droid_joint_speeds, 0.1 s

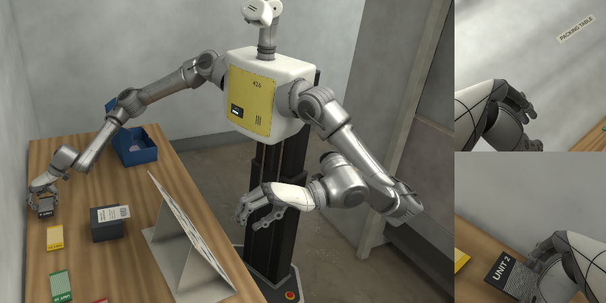R joints 38 52 -61 66 31 -41 70, 725 -499 41, 1 0 -100, 91 -42 1, 50, tips 13 15 134, 26 81 135, 7 82 135, -11 46 60. L joints -4 57 26 130 87 -50 -10, 544 397 441, 53 -37 -77, -63 44 -64, 34, tips 15 -26 134, 25 -76 136, 6 -76 135, -11 -76 131. Torso joints 841. Base. Camera 1069 823 1009, -62 -60 -50, -72 70 5

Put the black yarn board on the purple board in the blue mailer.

[-0.05, 0.39, 0.15, 0.71, 0.07, -0.39, 0.06, 0.66, 0.000, 0.000, 0.000, 0.000, 0.000, 0.000, 0.000, 0.000, 0.000, 0.000, 0.000, 0.000, 0.00, 0.00, 0.00, 0.00, 0.00, 0.00, 0.00, 0.67, 0.000, 0.000, 0.000, 0.000, 0.000, 0.000, 0.000, 0.000, 0.000, 0.000, 0.000, 0.000, 0.000, 0.000, 0.000, 0.00]
